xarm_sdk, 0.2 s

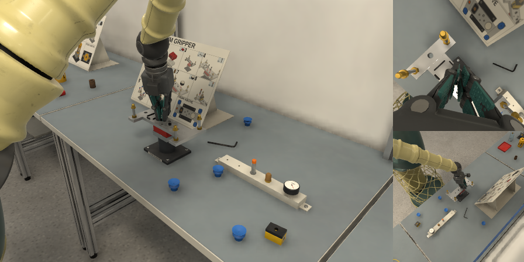R 693 -90 127, 20 6 -98, 26 -97 -1, 8. Camera -61 -647 576, 76 44 -48, 50 -87 -1
arm.set_servo_cartesian([693.3, -89.8, 127.2, -179.5, -12.0, 15.1])
arm.set_gripper_position(62)

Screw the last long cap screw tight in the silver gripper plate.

arm.set_servo_cartesian([693.4, -96.1, 126.0, -180.0, -11.9, -9.2])
arm.set_gripper_position(0)
